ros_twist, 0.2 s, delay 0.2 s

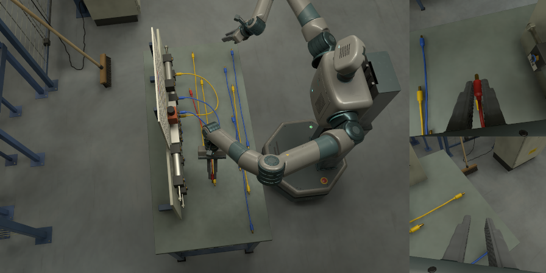R 514 -458 1069, 51 -40 -76, -66 -75 -4, 26. L 680 289 1003, 7 56 -83, 100 -10 2, 15. Base. Camera 706 783 2715, -1 -38 -93, -99 11 -4

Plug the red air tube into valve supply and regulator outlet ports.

right_twist: {linear: {x: 0.000, y: 0.000, z: 0.000}, angular: {x: 0.00, y: 0.00, z: 0.00}}
right_gripper: {position: 0.026}
left_twist: {linear: {x: 0.020, y: 0.187, z: 0.118}, angular: {x: 0.42, y: -0.13, z: -0.30}}
left_gripper: {position: 0.000}
cmd_vel: {linear: {x: 0.000, y: 0.000}, angular: {z: 0.00}}
